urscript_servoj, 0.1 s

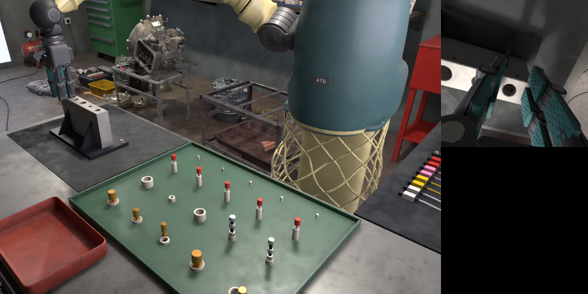R joints 152 45 -4 88 -43 -61 5, 701 -652 140, 0 0 -100, -17 -99 0, 31. Torso joints 582. Camera 1322 344 522, -74 -48 -48, -55 84 0
servoj([2.6577, 0.7861, -0.0694, 1.5398, -0.7484, -1.0602, 0.0857])
rq_move(185)
set_torso([0.582])

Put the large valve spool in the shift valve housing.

servoj([2.6604, 0.7851, -0.0708, 1.5435, -0.7512, -1.0571, 0.0851])
rq_move(186)
